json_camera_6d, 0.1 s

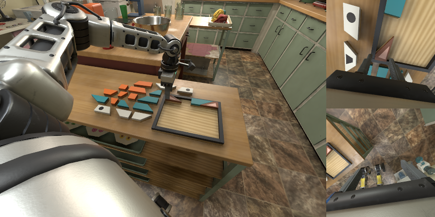R 460 4 166, 0 70 72, 78 45 -44, 110. L 26 -73 598, 0 70 72, -25 70 -67, 47. Base. Head 39 46. Camera 436, 0 -70 -72
{"right": {"position": [0.460, 0.004, 0.166], "rotation": [0.628, -0.559, 0.542, 0.779, 0.451, -0.437], "gripper": 0.110}, "left": {"position": [0.026, -0.073, 0.598], "rotation": [0.969, 0.176, -0.172, -0.246, 0.696, -0.675], "gripper": 0.047}, "base": [0.000, 0.000, 0.000], "head": [0.679, 0.801]}

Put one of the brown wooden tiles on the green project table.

{"right": {"position": [0.460, 0.004, 0.166], "rotation": [0.628, -0.559, 0.542, 0.779, 0.451, -0.437], "gripper": 0.110}, "left": {"position": [0.025, -0.070, 0.601], "rotation": [0.969, 0.174, -0.173, -0.245, 0.696, -0.675], "gripper": 0.047}, "base": [0.000, 0.000, 0.000], "head": [0.676, 0.800]}
